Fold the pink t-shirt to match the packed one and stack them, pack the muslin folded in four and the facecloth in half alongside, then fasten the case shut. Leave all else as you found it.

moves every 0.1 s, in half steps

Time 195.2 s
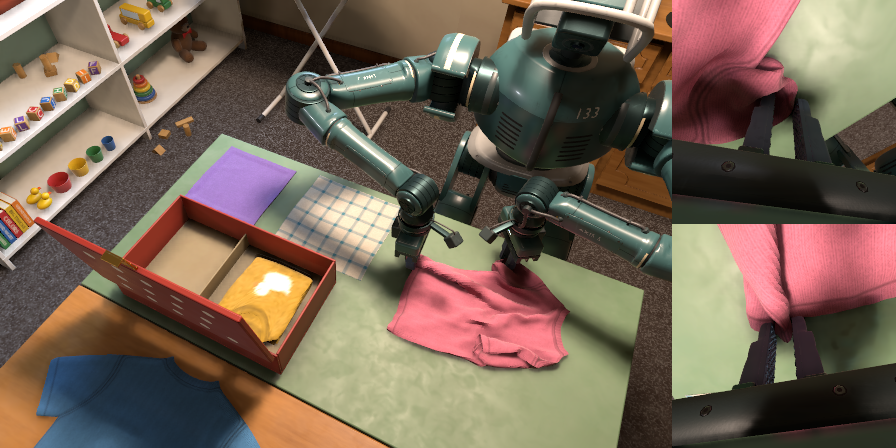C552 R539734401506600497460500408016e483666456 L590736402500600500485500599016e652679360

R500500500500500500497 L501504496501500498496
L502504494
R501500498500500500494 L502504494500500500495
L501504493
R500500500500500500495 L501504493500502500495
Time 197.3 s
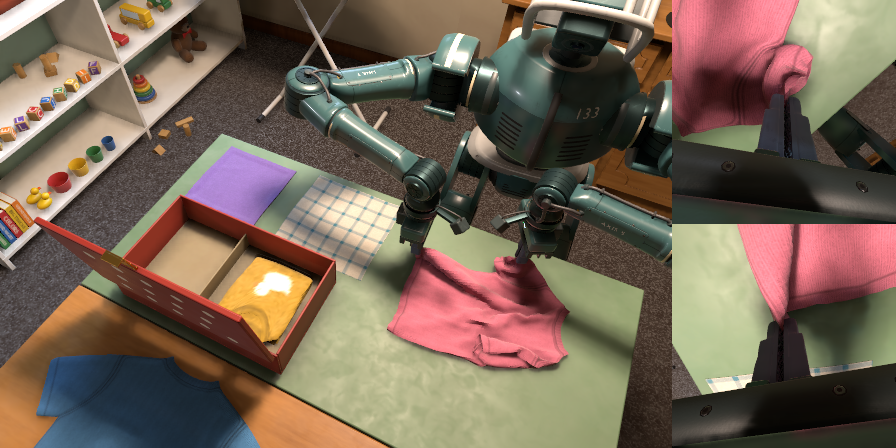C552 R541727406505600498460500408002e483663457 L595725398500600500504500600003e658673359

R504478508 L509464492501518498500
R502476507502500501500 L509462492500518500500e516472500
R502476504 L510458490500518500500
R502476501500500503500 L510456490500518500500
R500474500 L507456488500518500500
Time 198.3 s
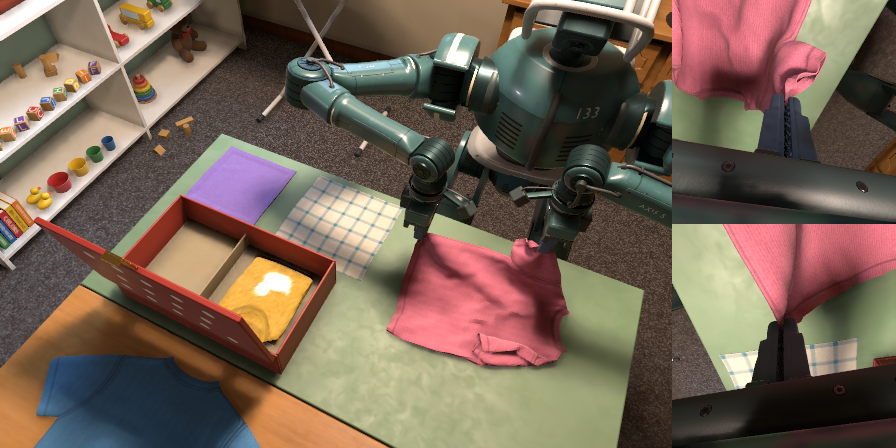C552 R541714405502600499460500408002e484658457 L597703388500600500533500594003e665662359

R496482489500500503500 L493466467500510500500
R496484489 L492470468500510500500
R494484488 L491472470500510500500e501472506
R494486488 L493476471500508500500e507462508
R498488490502500501500 L493478474499506502500
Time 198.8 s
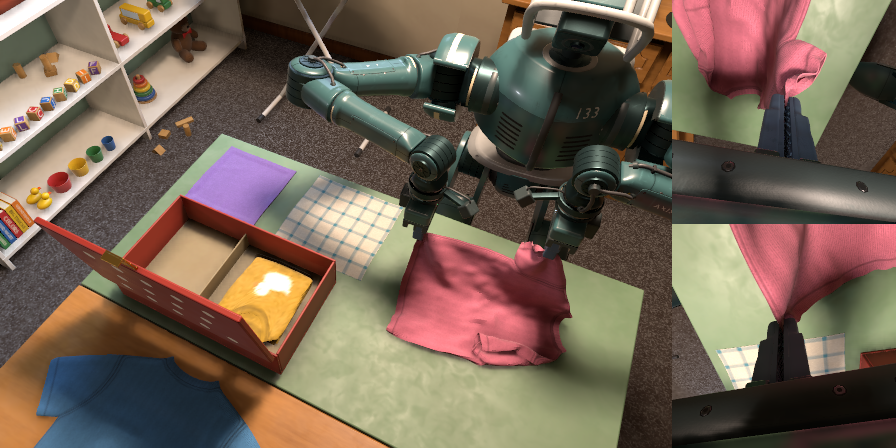C552 R539710402501600500460500408002e485656455 L595695380500600500541500591003e666656361

R498490490 L495482478499506502500
R498492490 L495484481498506499500
R498492493 L494484485498504499500
R497492495 L494488488500504500500
R498496496 L498494490
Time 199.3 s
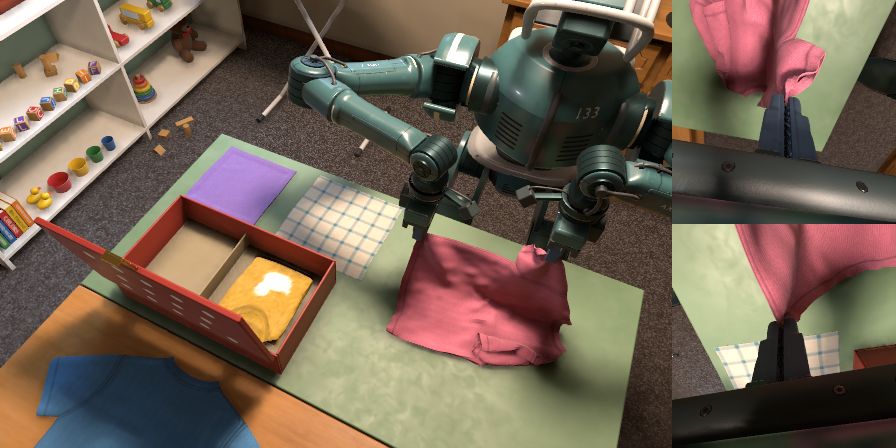C552 R539707400500600500459500409002e486655454 L594691376500600500545500589003e665654361

L500498497
hold
hold
hold
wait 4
R502504504 L502504504
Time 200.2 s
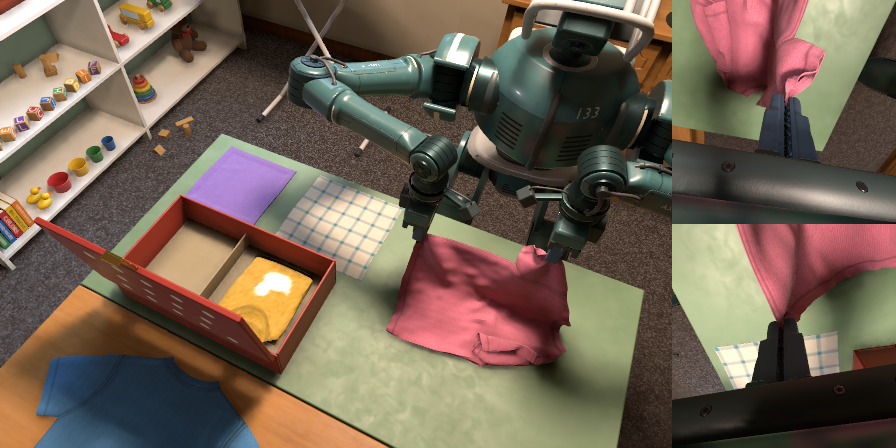C552 R539708400500600500460500409002e486655454 L594691376500600500545500589003e665654361

R504508508e500496503 L504508508
R504510511 L506510512
R506510512 L506512515
R506516515 L509514517
R508520519 L511518522
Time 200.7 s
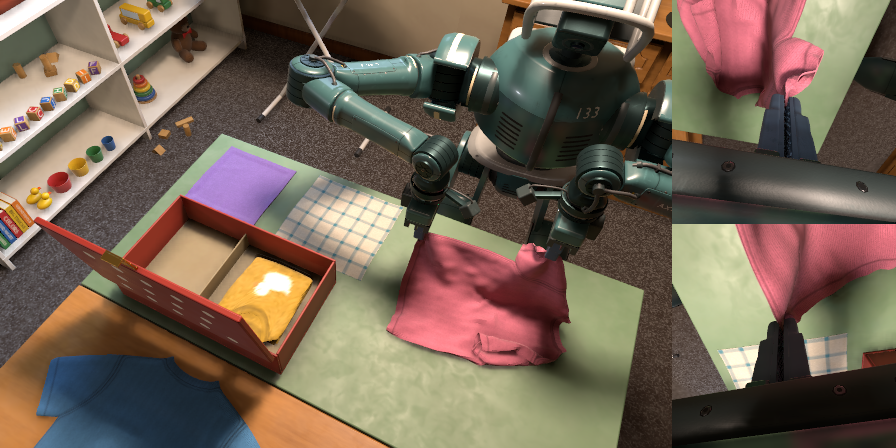C552 R540711403500600500460500409002e486655455 L596694380500600500545500589003e666655361

R510522523 L513524526
R511526524 L512528530
R512528527 L515530532
R512530527 L517534537
R512530527 L517536537
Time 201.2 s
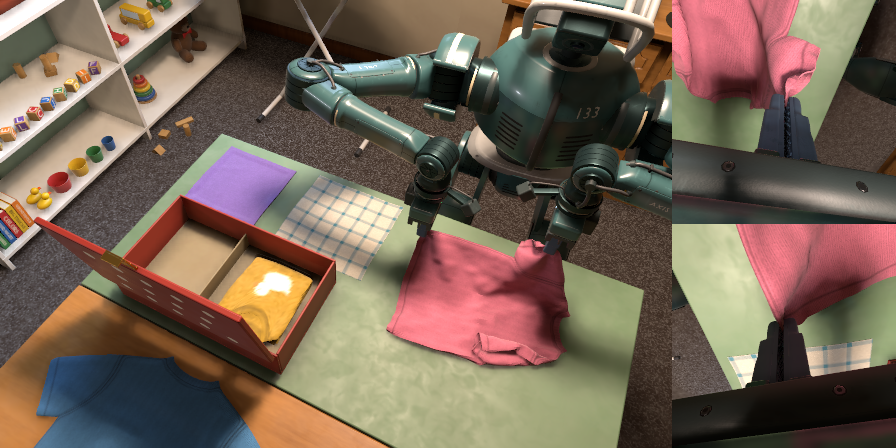C552 R543718410500600500460500409002e484658457 L599702388500600500545500589003e668658360

R512532527 L517536537
R511530524 L515536535
R511526522 L515536532e501510498
R509524520 L513532528e500504500
R507520516 L511528524e498508499
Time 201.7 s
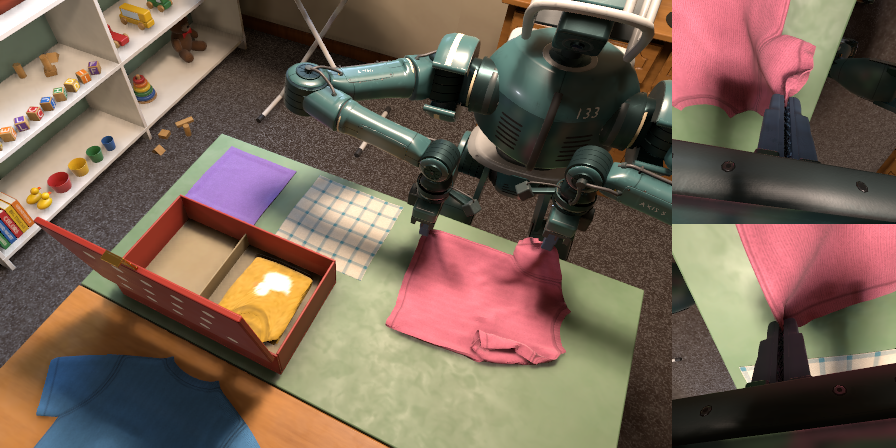C552 R546726416500600500460500408002e484661457 L603712397500600500545500589003e668661360

R504516514 L508524522
R504514511 L508520519
R504512508 L506516515
R503508505 L506512512
R502504504 L503508505
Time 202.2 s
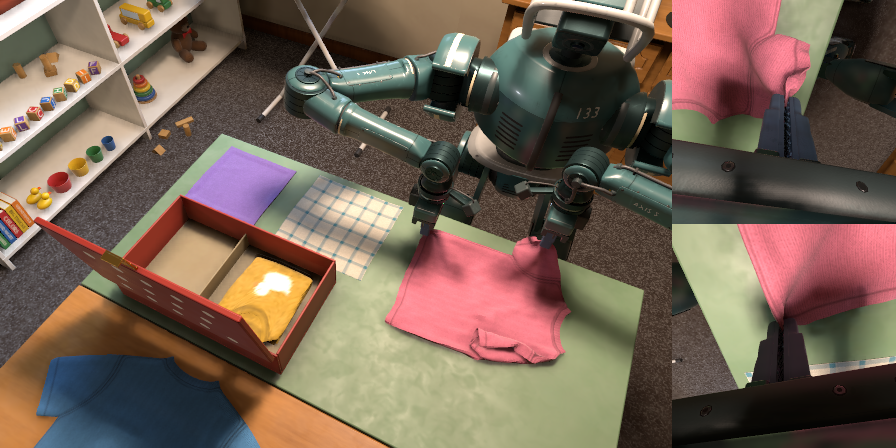C552 R547729419500600500460500408002e483663457 L605716401500600500545500589003e667664359

hold
hold
hold
R500498497 L498494496
R498496496 L496492492
R497496495 L495490491501500498500
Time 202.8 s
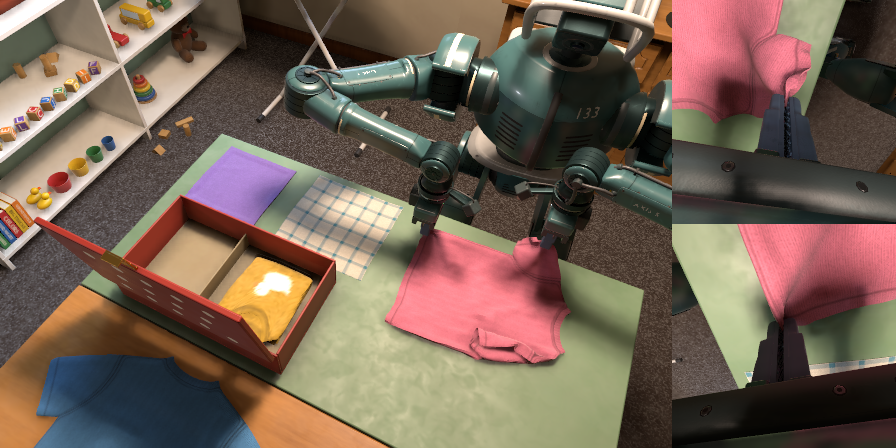C552 R547729418501600500460500408002e483663457 L605716400500600500545500589003e667664359

R495496493502500501500 L496488489
R495494493503500500500e501492498 L494488488503500500500
R498494493e500492500 L493488487
R496494492501500498500e503490500 L493488484
R495494491503500500500e503494497 L492488481501498498500
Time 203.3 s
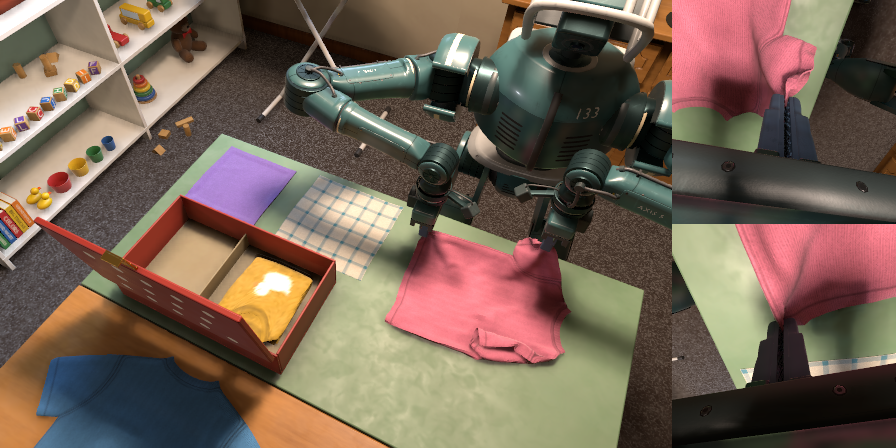C552 R546727416501600502460502409002e484661457 L603712396501600502545498589003e668663360

R496492489503500500500 L490488477
R496494489 L489488476503500500500
R493494487503500497500 L487490472503500500500
R493496487504500498500 L487494469504498498500
R494500485507500498500 L485498465505498497500
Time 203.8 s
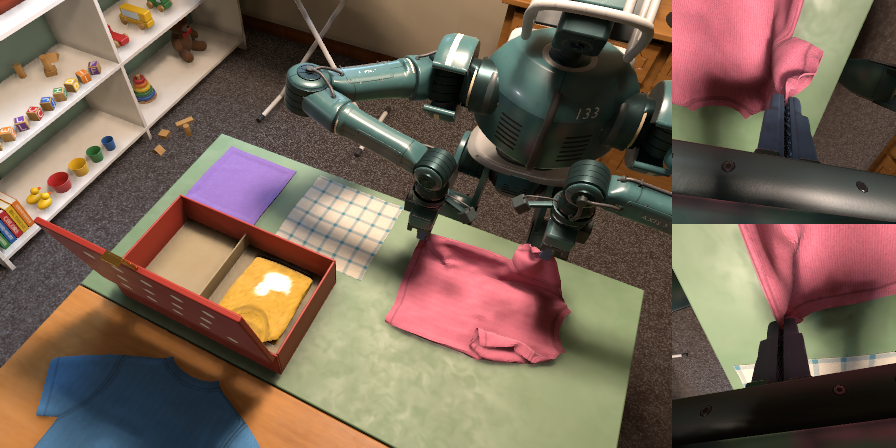C552 R544726413502600505460506409002e484661456 L600710389502600505543494590003e668663360

R495500483507500498500 L482502462505500497500
R493500484505500497500 L480508458505500497500
R491502483505500497500 L479510455507500498500
R491504483508500496500 L481512454507500498500
R493504484508500496500 L479516455507500498500
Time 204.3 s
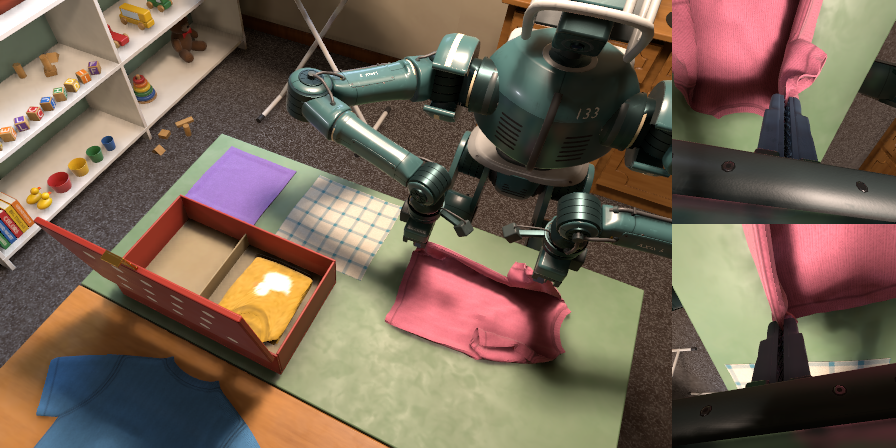C552 R542726408505599512460513409002e485662453 L595712377505599512543487589003e665666359

R494506485507500498500 L480520458505500497500e483504499
R494508485507500498500 L483524461505500497500
R496510486505500497500 L485530465506500499500
R494510488505500497500 L487534469506500499500
R496510489505500497500 L487534474504500498500
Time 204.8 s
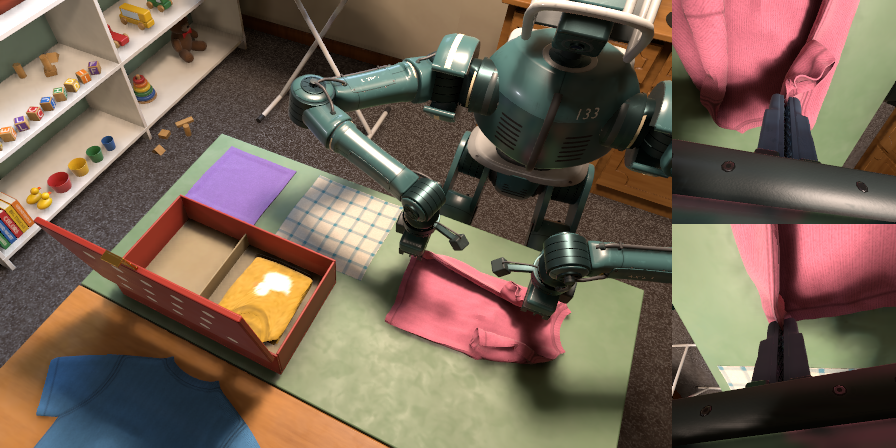C552 R541729405508598517460519410002e486664450 L590720367507598517543481589003e661669359

R495510491505500497500 L489532478504500498500
R496510492504500498500 L493530484504500498500
R497510495503500500500 L494526488
R498508496 L496524489501500498500
R498508496503500500500 L496522492501498498500
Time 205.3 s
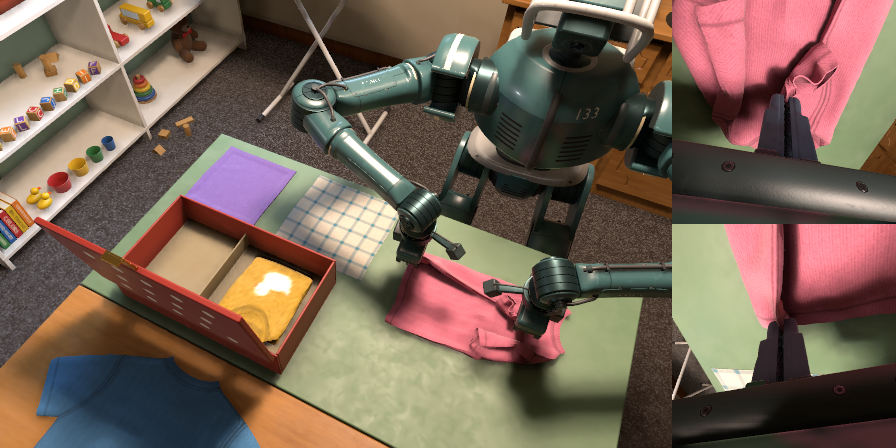C552 R540731403509598520461522411002e487665449 L588727363509598520542478588003e658674359

R498506496 L497520495
R497506497 L497518495503500500500
R498506499501500498500 L498516496503500500500
R498506499 L498514496
R500504497 L500512497
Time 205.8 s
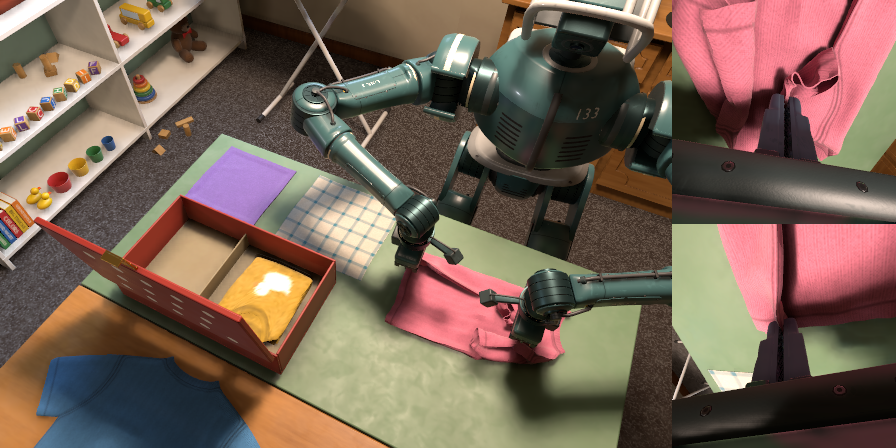C552 R539733402510597522461524411002e487666448 L588731362509597521541477588003e657676359

R500504497 L500512497501500498500
hold
hold
hold
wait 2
L500496503
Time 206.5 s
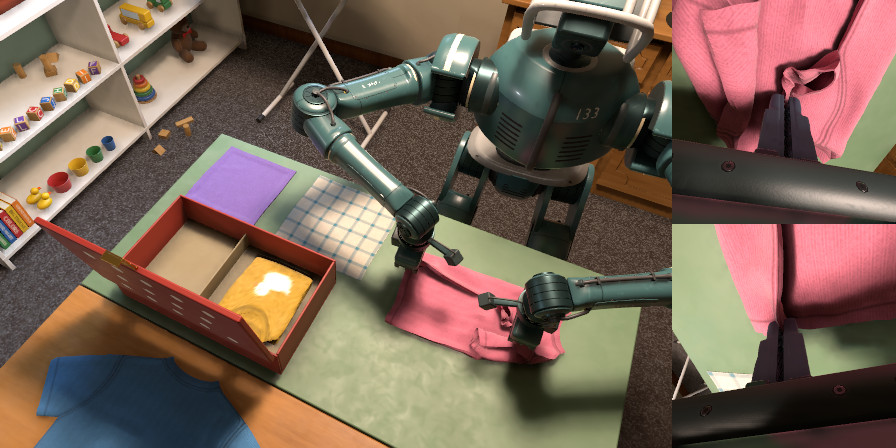C552 R539733402510597522461524411002e487666447 L588733362510597522541476588003e656677359

L502490504
L503486505499500502500
L504484508
L504484508
L504482511497500500500
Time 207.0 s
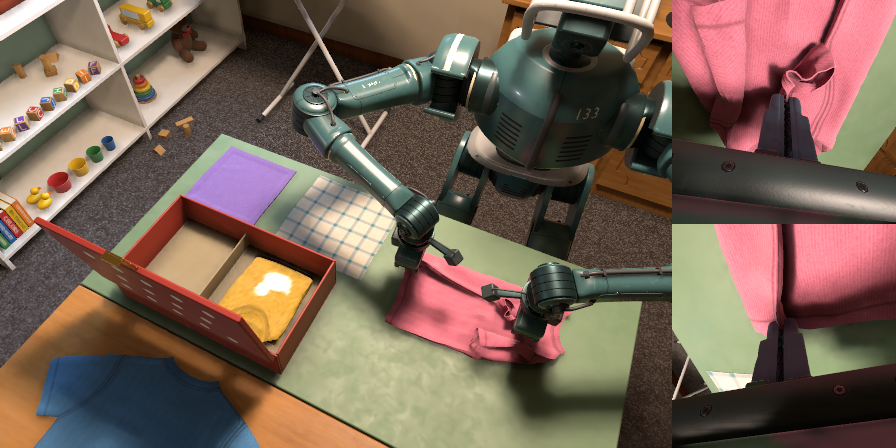C552 R539733402510597522461524411002e487666447 L589729364509597521541477588003e658676359

L507478513
L509478517497500500500
L510480523499500502500e511484499
L512482530499500502500
L515482535496500502500
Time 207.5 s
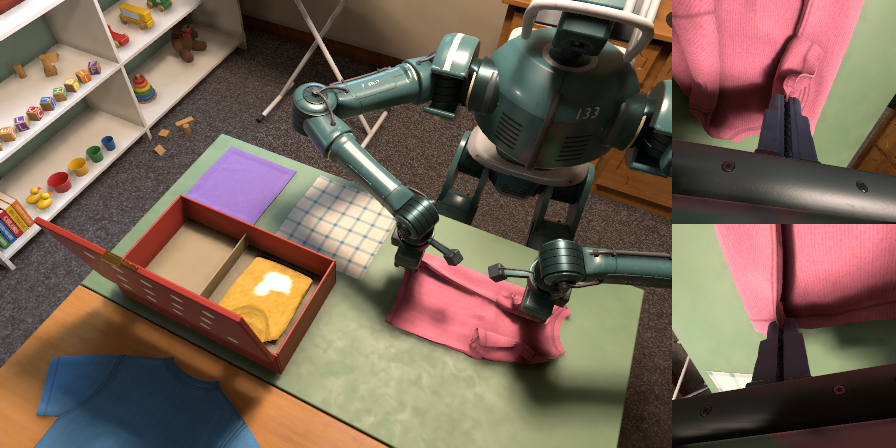C552 R539733402510597522461524411002e487666447 L591723370508598518541480589003e661672359

L517486537
hold
L500504500
L491516480503500500500
L487524472504500498500
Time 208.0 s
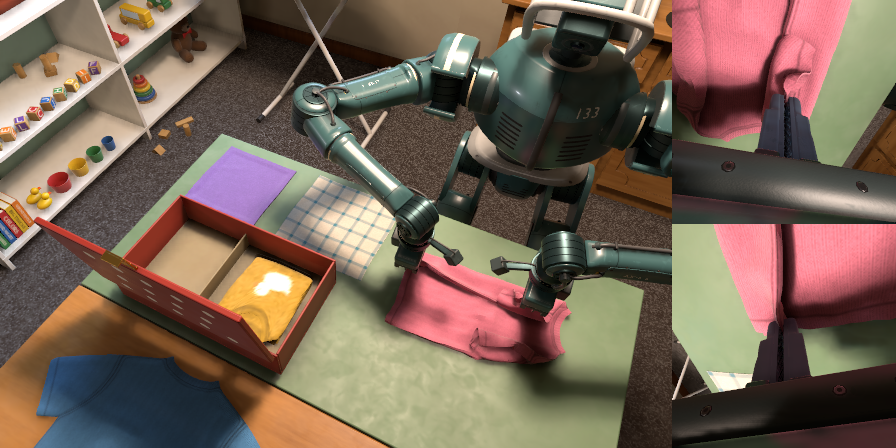C552 R539733402510597522461524411002e487666447 L592724371508598518541480589003e663672359

L488526473
L491526480501500498500
L494524485503500500500
L494520488504500498500
L496516492
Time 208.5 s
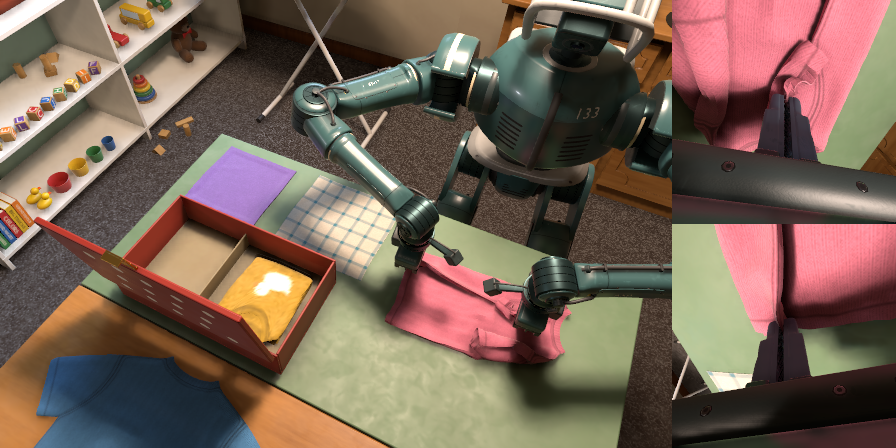C552 R539733402510597522461524411002e487666447 L590730367510597521541477588003e660676359

L497516495
L498514496
L498512496503500500500
hold
hold
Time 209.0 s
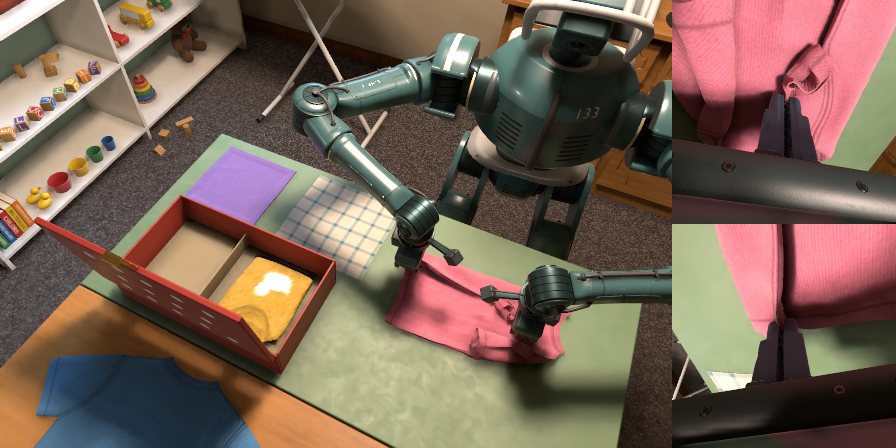C552 R539733402510597522461524411002e487666447 L589733366510597522541476588003e659678359

hold
hold
R498500499499500502510 L500500497496500502510
R498500496495500503500 L498500496493500502500
R498500496492500504500 L497498495492500504500
R497500495490500502506 L497498495492500504506
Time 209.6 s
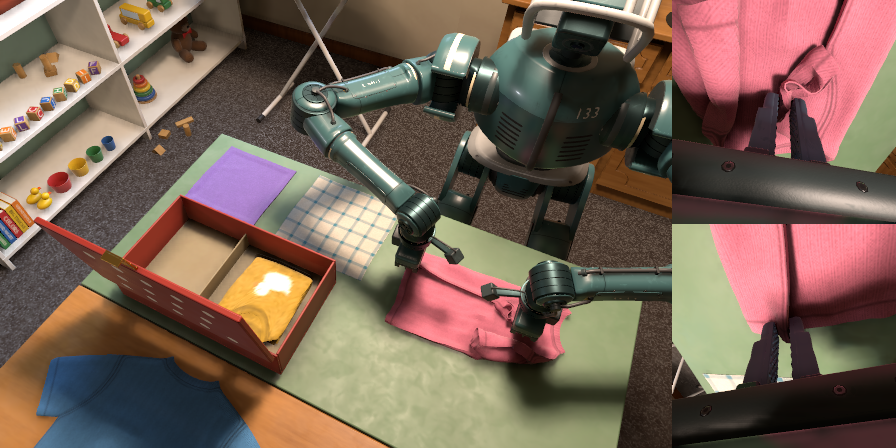C552 R539733401508598518460519410017e487666448 L589733365508598517541481589017e659677359

R497500495492500504500 L498500493492500504500
R496500492492500504505 L498500493492500504505
R496500492492500504500 L498500493492500504500e506490499
R496500492492500504505 L496500492492500504505
R496500492492500504500 L496500492493500502500
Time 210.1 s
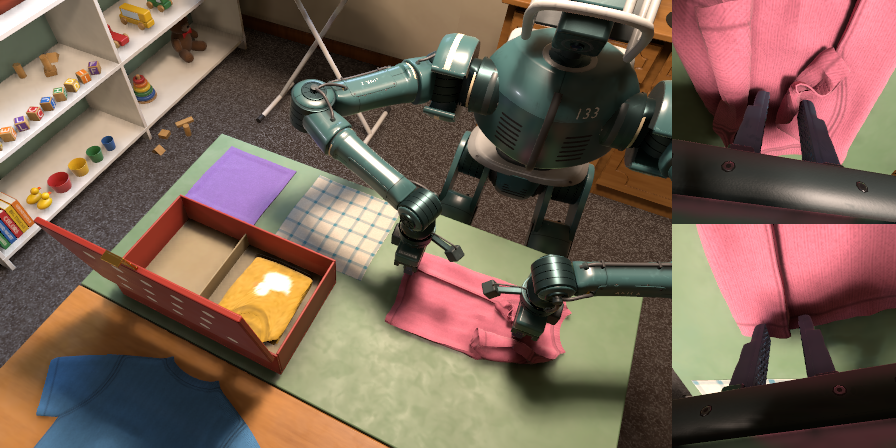C552 R538733399505599510460511409028e486666449 L588733363505599510542489590029e660675359

R498500490493500502504 L496500492493500502504
R496500489493500502500 L495500491492500504500
R496500489495500503500 L494500488493500505500
R495500491495500503500 L496500486495500503500
R494498488495500503500 L496498486496500502500
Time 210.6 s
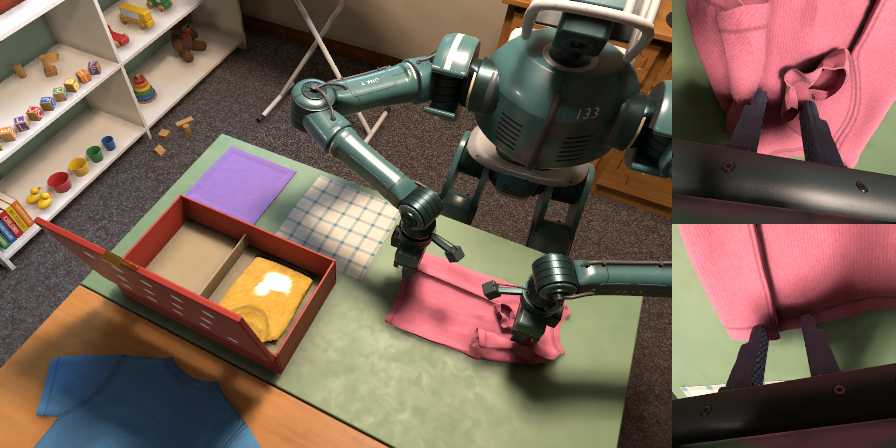C552 R537733396502600505460505409032e486665449 L587733360502600504542496591033e661675359

R494498488493500502500 L493498487496500502500
R496498486 L493498487496500502500
R494498488496500502500 L496498489496500502500
R494496488496500502500 L496496492496500502500
R496492489e501490498 L497492495
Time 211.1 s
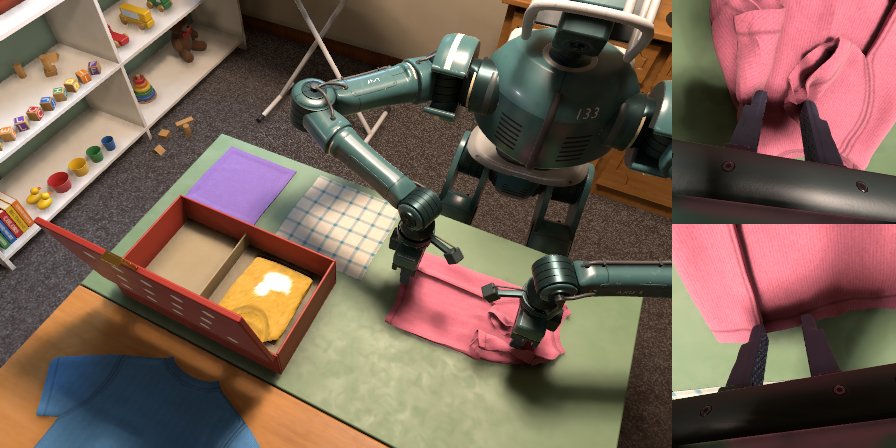C552 R535732393500600500460500409032e486665449 L586732357500600500542500591033e660674359

R498488490 L497488497497498500500
R496482492 L497484497
R496478492 L497478497
R498472490 L496472499
R499470492 L496470499
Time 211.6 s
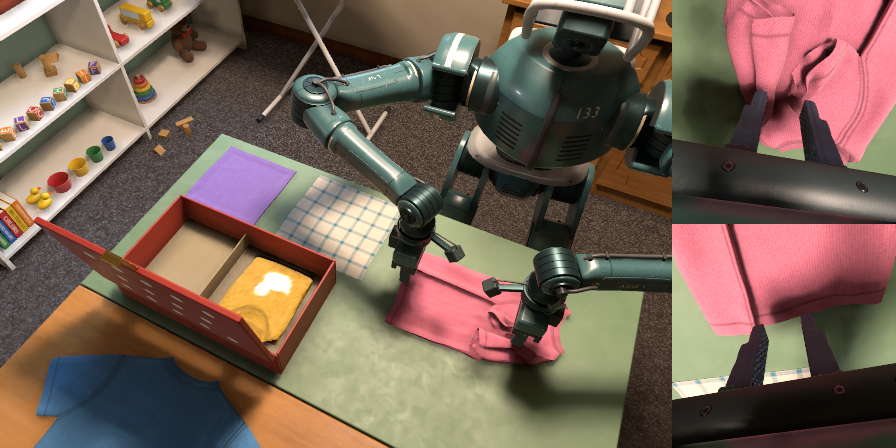C552 R534726390500600500460500409032e487662448 L585726356500600499541501591033e660672359

R499468494 L497468500500498500500
R501466493 L496468502
R499478494 L496478502
hold
R500500500
hold
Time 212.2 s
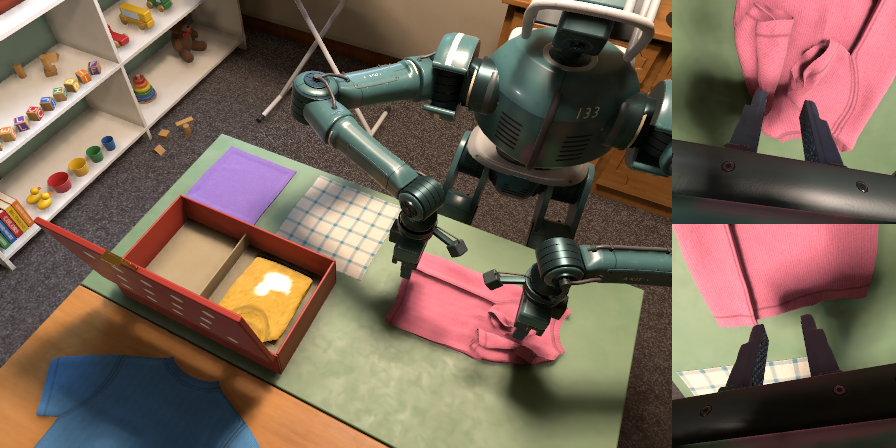C552 R534721389500600500460500409032e488660448 L584721356500600499540501591033e659669359

hold
R500502497 L500502500501496498500
R498502493 L497502500501492498500
R496502492 L494502501500490500500
R496502492 L493502502500488500500
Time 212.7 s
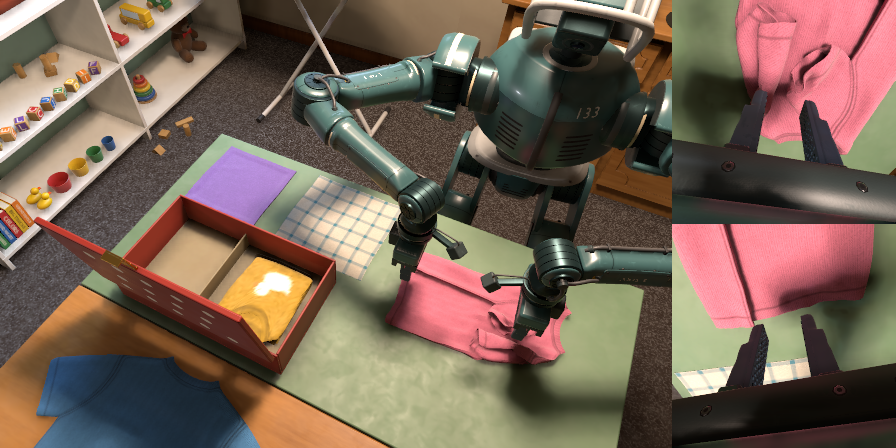C552 R534721388500600500460500409032e488660447 L583721357500600500535500594033e658669359

R496502489 L493500502500484500500
R494502485 L490500502500482500500
R493502484498500499500 L489502504500480500500
R491504483 L486504504500478500503e489496501
R491504480 L486502504500474500500e486494502
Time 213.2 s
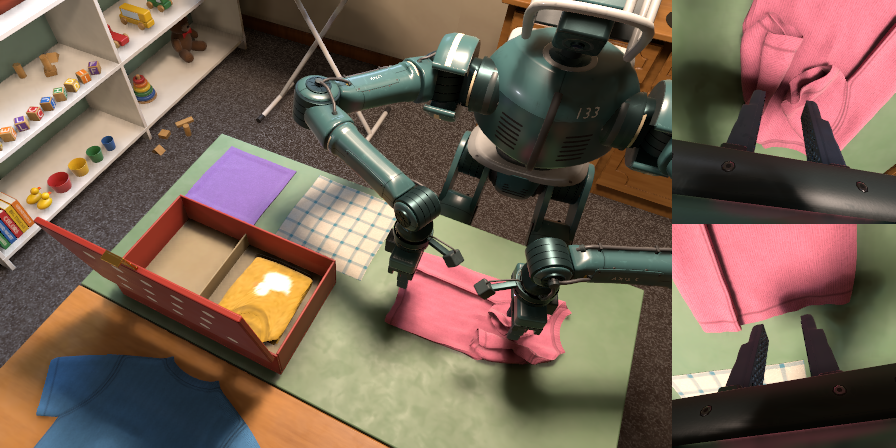C552 R532722384501600500459500409032e489661446 L580722358501600500517500599036e655669359

R492504478 L485502503500470500500e486498502
R492504475 L483502505500468500500e486502502
R490504474500500497500 L482502506499468502500e486502502
R490506474 L482504506500468500500e488498503
R490504474e508500486 L483504505500466500500
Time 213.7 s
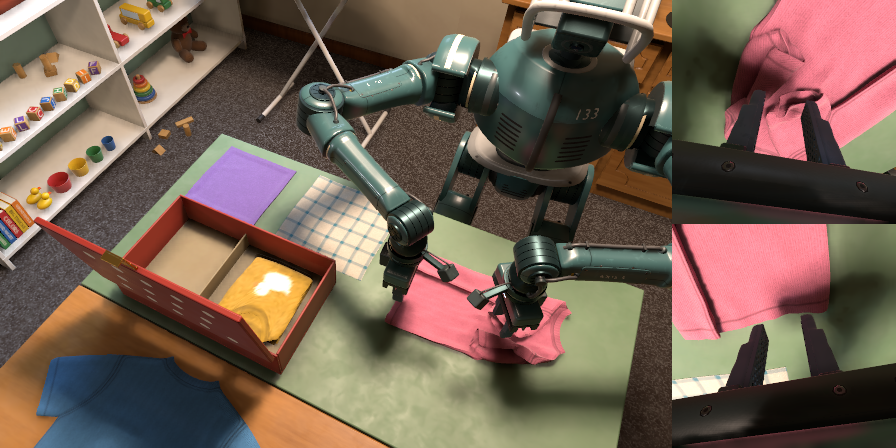C552 R529723377502600500460501409032e490662443 L576723359500600500487500599036e651669360

R490504474e508496486 L485502503500468500500
R490502477498500499500e506498489 L483502505500470500500
R492506481 L485504506500472500500
R492504481 L486502504500474500500
R494502482 L489502504500478500500
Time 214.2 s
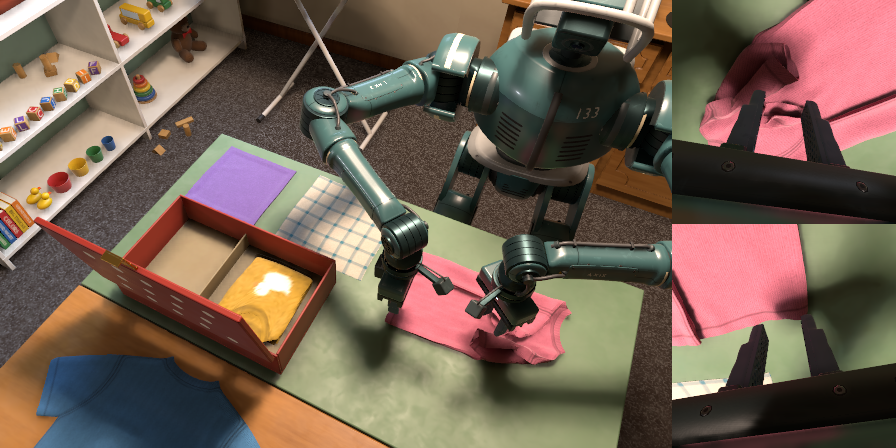C552 R527724371503600499460501409032e492662439 L572723360500600500461500592036e647668360

R494502485498500499500 L490502502500482500500
R494502488 L492500501500486500500
R496502489 L493500502500488500500
R498502490 L493502502500490500500
R498502493 L494502501500490500500
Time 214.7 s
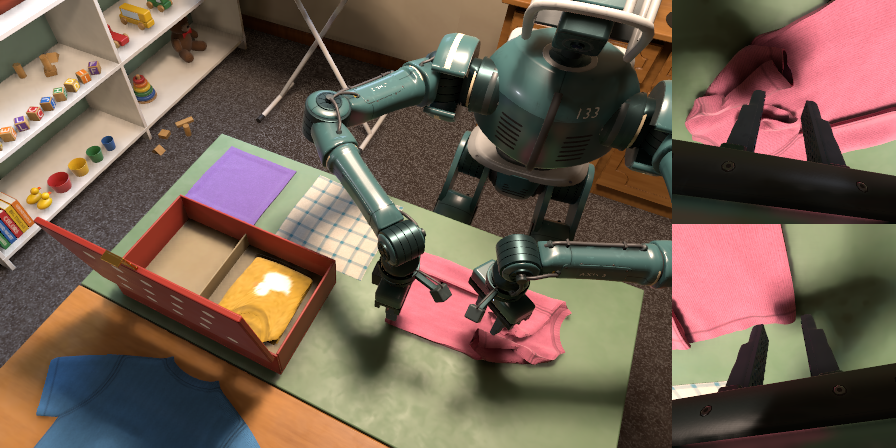C552 R526725368503600499460500409032e493663437 L570723361501600500450500586036e644669361

L497500500
hold
hold
R500502500 L500502500
R498506499 L500506500
R498512499 L500512500
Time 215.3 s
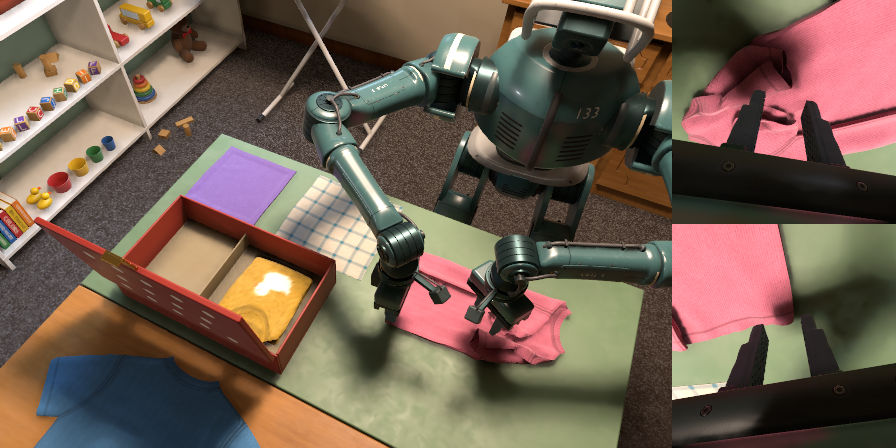C552 R526725368503600499460500409032e494663437 L569724361500600500448500586036e644669361

R500514500 L499514502
R500518500500500503500 L497516500
R500520500 L497520500
R501524498 L499522502
R501526498502500501500 L499522502
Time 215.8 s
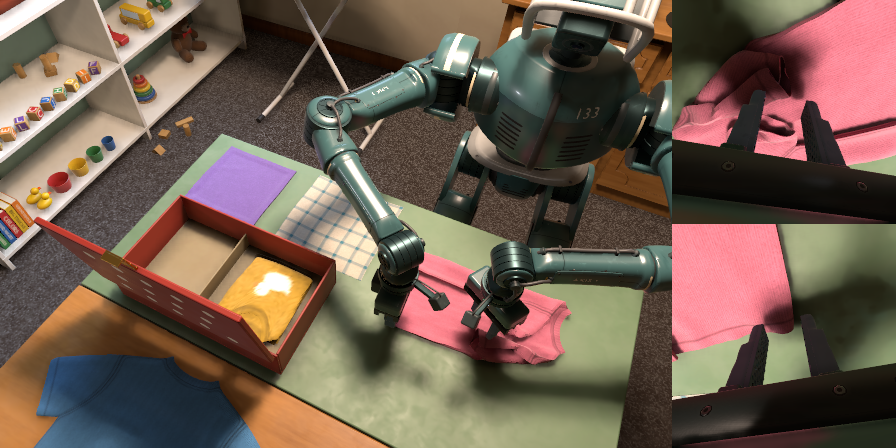C552 R526731368502600499460500409032e494665436 L569729361501600500448500586036e643671361

R500524500 L497522500
R498522499500500503500 L497522500
R498520499 L497518500
R500516500 L498514499
R500510500 L500510500
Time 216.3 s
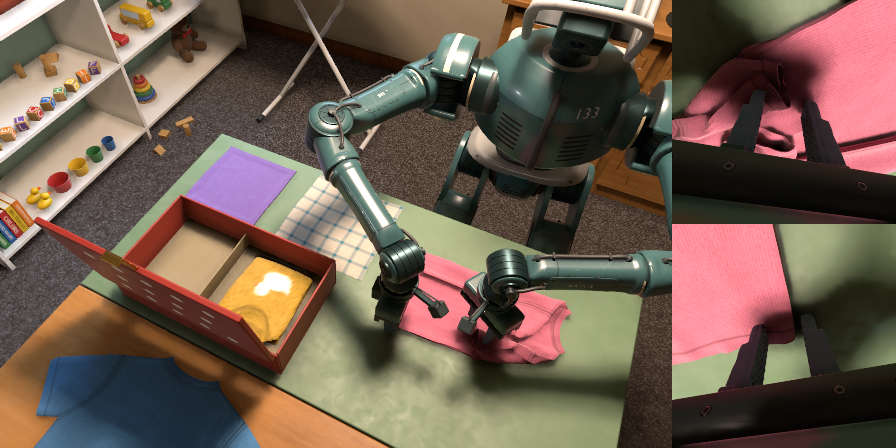C552 R526736368500600500460500409032e495668435 L568734361501600500448500586036e643674361

R500508500 L499508502
R498504499502500501500
hold
R500502500500500500500
hold
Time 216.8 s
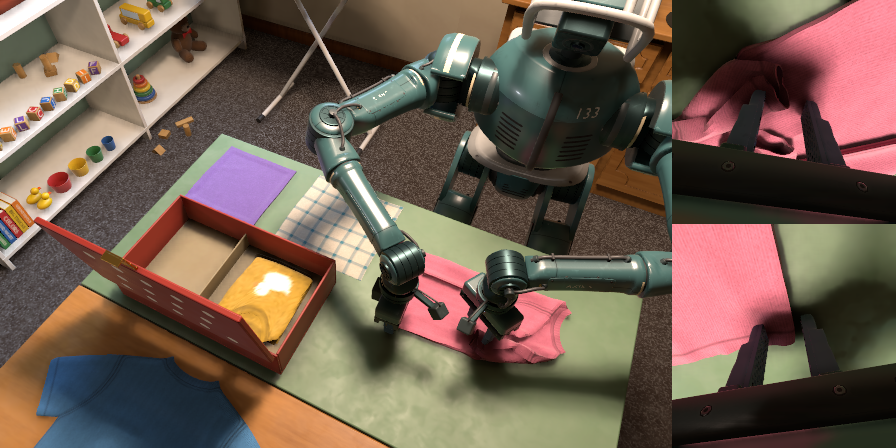C552 R526737368500600500460500409032e495668435 L568735361501600500448500586036e643675361

R500502500500500500496 L500500500500500500490
R502502501 L501500498500500500490
R502502504500500500494 L504500495500500500492
R502502504 L502502494
R502502504500500500493 L502502494500500500496
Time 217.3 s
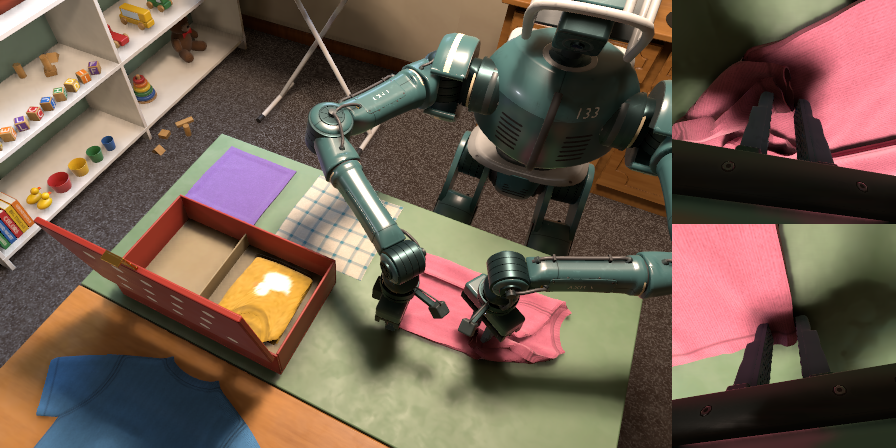C552 R526737368500600500460500408019e495668435 L569735360501600500448500586018e643675361

R502502507 L502500494
R501502506500500500496 L504500495500500500495
R501502506 L504500495
R501502506500500500494 L502500494500500500495
R502502507 L502500494
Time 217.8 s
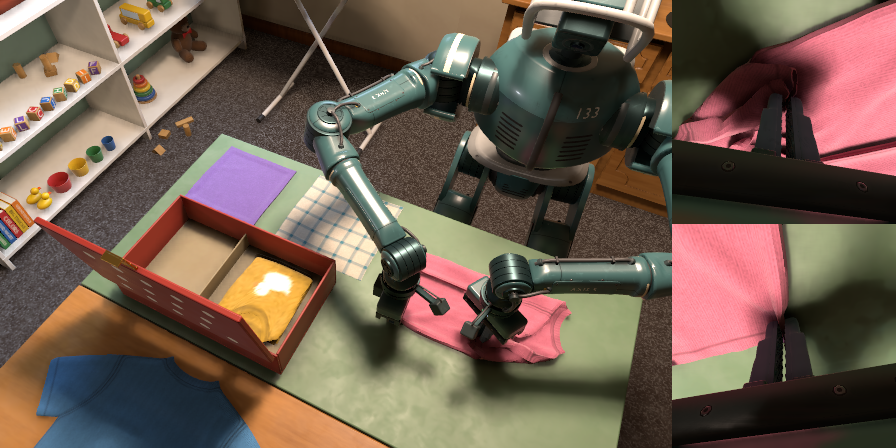C552 R526737370500600500460500408005e494668436 L569735359501600500448500586006e644675361

R503502505 L503502493500500500495
R503502505
R502502504500500500495 L503502497
R500502503
hold
hold
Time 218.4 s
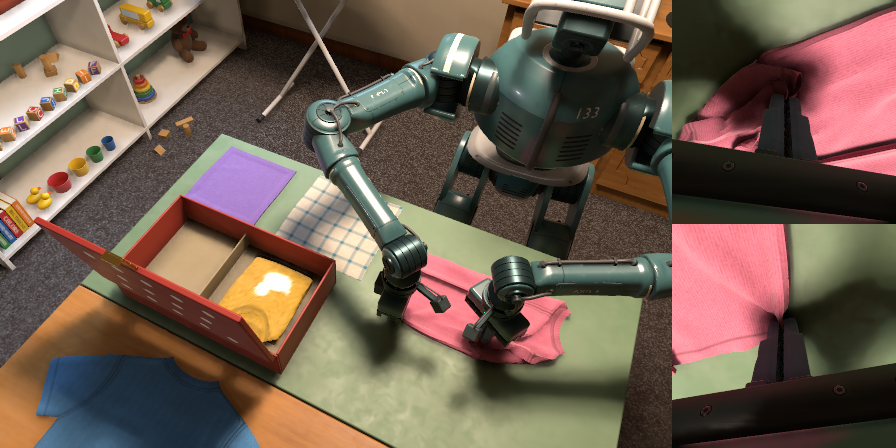C552 R527737371500600500460500408003e493668437 L570735358500600500448500586003e644675361

L500496500500502500500
L500492500500506500500
R500500500 L501488498500508500500
L501486498500508500500
R500498500 L501482498500510500500
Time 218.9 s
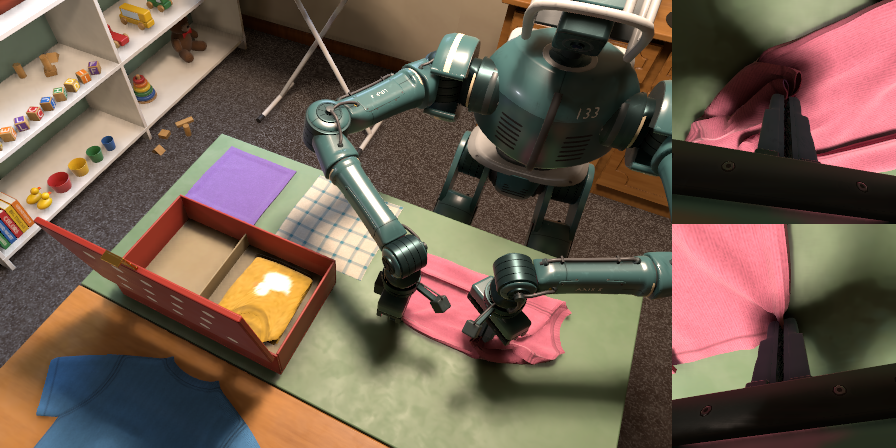C552 R527737371500600500460500408003e493668437 L570732358500600500453500588003e645674361

R500496500 L501480498500512500500
R500496500 L501478496500516500500
R500496500 L502476494500518500500
R500494503 L505472494500520500500
R500492503 L506470492500522500500
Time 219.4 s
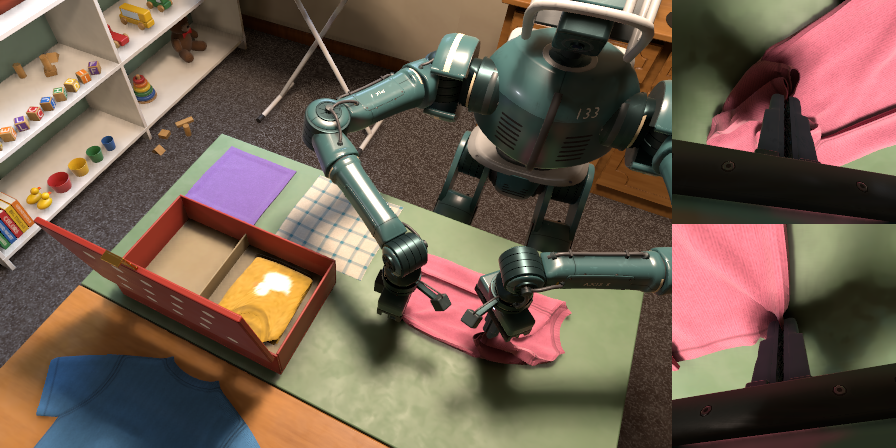C552 R527735371500600500460500408002e493667437 L571725356500600500468500595003e646671360

R499492502 L508470491500522500500
R499494502 L507472488500524500500
R500494503 L508474486500530500500
R500492503 L508476486500534500500e510480500
R500492503e499490502 L511476483500534500500e507482501
